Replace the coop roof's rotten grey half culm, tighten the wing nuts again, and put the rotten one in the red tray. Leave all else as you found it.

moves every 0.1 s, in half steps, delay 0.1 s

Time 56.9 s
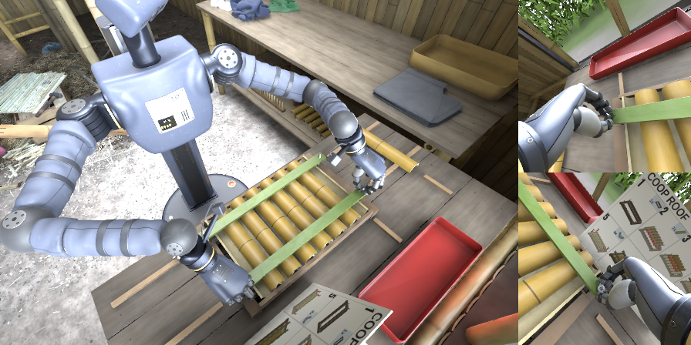C552 R476673297501600500586500448012t515533625i524560626m506561625r490541566l479539560e374620311 L565673367500600500414500551010t515466624i524441626m507441625r490460565l479461559e538651456

Rt502519492i498490496m500493497r500500497l501500497 Lr500500497
Rt502518493i498489496m500493497r500500497l501500497 Lt504473488m499513493r500500497l501499497
R502500500498486500500t502519493i497489496m499493497r500500497 L500502502500486500500r500500497
R500500500500462500500r500500497l500500498 L500502502502464500500r500500497l500500498
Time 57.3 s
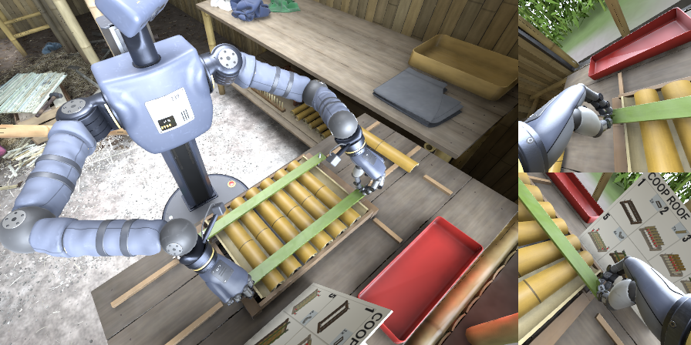C552 R475673297500600500586500449008t515535624i525559625m506558624r490541562l479539556e373620311 L565673367500600500414500550007t515464624i525443626m506441625r490460561l479461555e538652455

R500500500500446500500t502520492i497488496r500500497l500500498 L502502502502446500500m499514493r500500497l500500498
R500502500500442500500m500493497l500500498 L502502502502440500500
R500502502500440500500t500523491i498484494m500493497r500501497l500501498 L503502503500440500500e492502448
R502502502500440502500t500525489i498483493m500492496 L503502503500440500500t506474488r499499498l500499499
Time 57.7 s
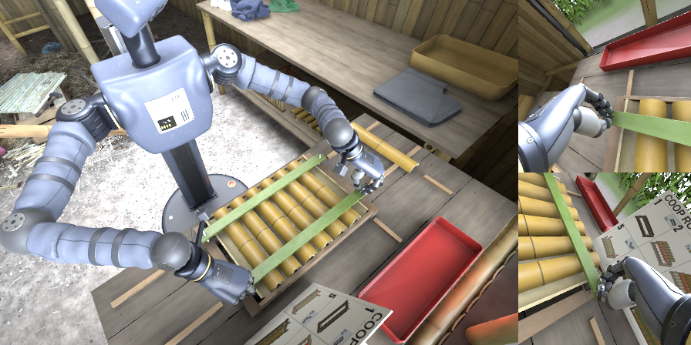C552 R475673297500600500598500480008t517536624i523561626m506556624r490540559l479539553e372622311 L565673366500600500402500520007t513464624i525443626m506440625r491460558l479460553e537653447

R501502504500454500500l500501499 L501502504502452500500
R501502504500476500500m500491496r500501499l500501499 L501502504502476500500
Lt505474489r500498499l500499499
hold
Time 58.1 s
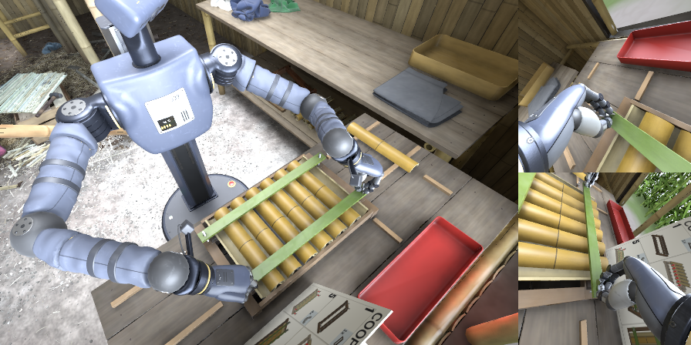C552 R475673297501600500599499512007t516536624i525560625m506557624r490542557l478541552e375626312 L565672366500600500401500488007t515464624i525443626m506441625r490459557l478459552e535654439

Rr499501499l500501499
Rt500513496i498492498m500495498r500501500 Lt502486496i497507498m500507497
Rt501500500i499500500m500499500r500499500l500499500 Lt499500500i500501500m500499500r500501500
Rt500499500i500501500m500502500r500499500l500499501 Lt500501500i500499500m500498500
Rt500498500i500503500m500503500 Lt500502500i500498500m500497500
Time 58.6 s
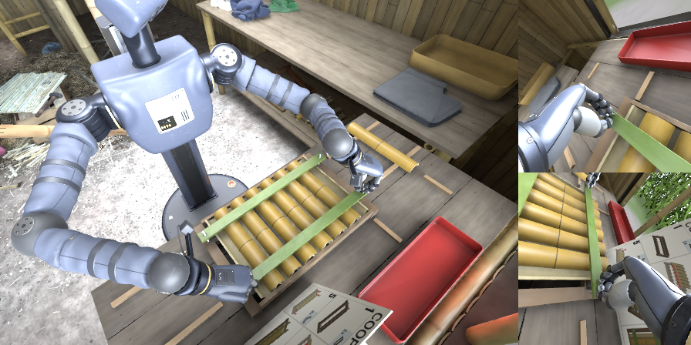C552 R476673297501600500599499512009t516535624i524560626m506557624r490542556l478541551e375626312 L565672366500600500401500488009t515465624i525442626m506440625r490458556l478458551e535654439

Rt500497500i501504500m500504500 Lt500503500i500496500m500496500
Rt500492500i500508500m500509501r500500502l501500502 Lt500507499i501490499m500493500r500501502l500501502
Rt500481500i501517500m500519501r500499504l501499504 Lt500515500i499481499m500486500r500501504l501502503
Rt500472499i499524499m500522501l500499502 Lt500521500i500474498m500480500l501502505
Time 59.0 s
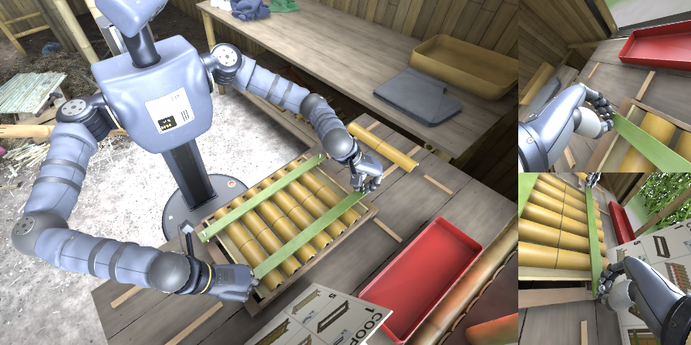C552 R476673298500600500599500512018t515531624i525564625m506563624r490541557l478541552e375626312 L565673367500600500401500488018t515469624i525438625m506435625r490459557l478459552e535654439

Rt500481499i499525498m500515500r500499506l501499505 Li499474498m500486500r500500506l500501503
Rt500493500i498518498 Li498491500m500493500l500500502
Rt500502501i499503500r500500504l501500504 Li499502501r500500504l500500502
Ri500493501r500500502l500500502 L500498500
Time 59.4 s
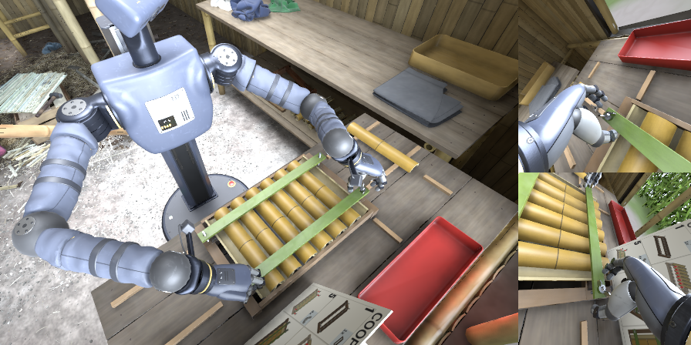C552 R476673298500600500599500512066t515507624i524593624m506584625r490540564l479539557e375626312 L565673367500600500401500488061t515489624i524410624m506417625r490460563l478461556e535654439

Ri501491501 Li500504501r500500502l500500502
Ri501494501r500500501
Ri500497501 Ll501500502
hold
